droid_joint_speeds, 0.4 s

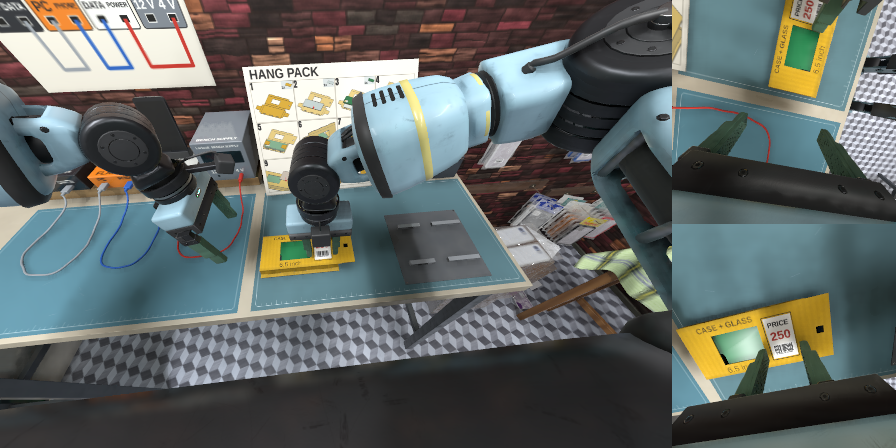R joints 134 10 -116 101 104 -65 84, 441 -5 38, 0 0 -100, 0 -100 0, 44. L joints 143 45 -121 113 110 -63 -31, 464 181 91, 0 -21 -98, -100 0 0, 97. Torso joints 408. Base. Head -6 52. Camera 188 -8 446, 61 -7 -79, -11 -99 0

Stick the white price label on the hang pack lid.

[-0.02, 0.00, -0.01, -0.01, -0.02, 0.01, 0.00, 1.00, 0.00, 0.00, 0.00, 0.00, 0.00, 0.00, 0.00, 0.11, 0.000, 0.000, 0.000, 0.000, 0.00, 0.00]
